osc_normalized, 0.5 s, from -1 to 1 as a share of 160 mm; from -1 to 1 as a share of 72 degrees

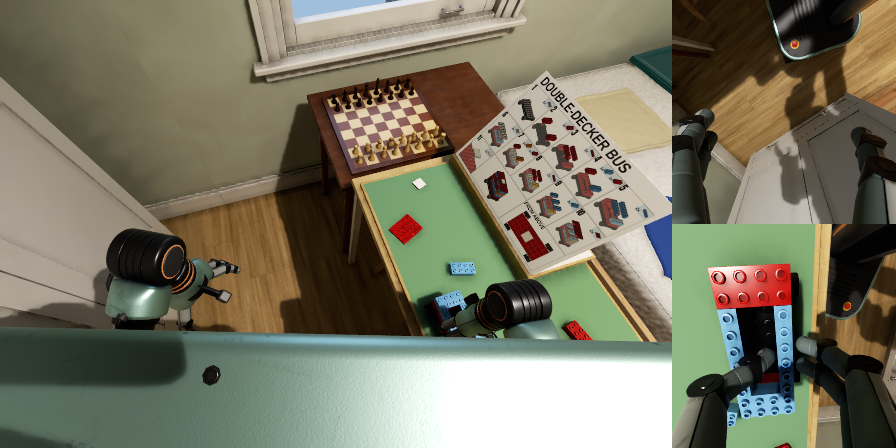R 227 -270 93, -3 7 -100, -32 94 7, 20, tips 0 -17 145, 12 20 146, -12 19 147. L 258 257 197, 0 0 -100, -93 36 0, 126, tips 0 75 145, 12 -74 147, -12 -74 147. Base. Camera 114 1 816, 46 1 -89, 2 -100 0

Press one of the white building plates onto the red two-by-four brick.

[-0.002, -0.001, 0.177, 0.000, 0.000, 0.000, 0.62, 0.000, 0.000, 0.000, 0.000, 0.000, 0.000, 0.000, 0.000, 0.000, 0.000, 0.000, 0.000, 0.000, 0.000, 0.000, -1.00, 0.000, 0.000, 0.000, 0.000, 0.000, 0.000, 0.000, 0.000, 0.000, 0.000, 0.000, 0.000]
